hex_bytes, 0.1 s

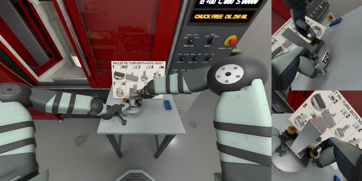R 26 483 417, -13 99 -1, -7 0 100, 20, tips 13 17 104, 13 62 105, 5 36 62, -9 33 55. L -52 530 345, 17 98 12, -45 19 -87, 26, tips 13 -13 104, 13 -66 105, 5 -37 62, -8 -34 55. Base. Head 0 43. Camera 1480, 0 69 73, 100 0 0

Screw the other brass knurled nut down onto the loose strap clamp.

80080080081C7B5704C86800800800800800800800800800800800800800800800800800800DE3800800800800800800800800800800800800800800800800800
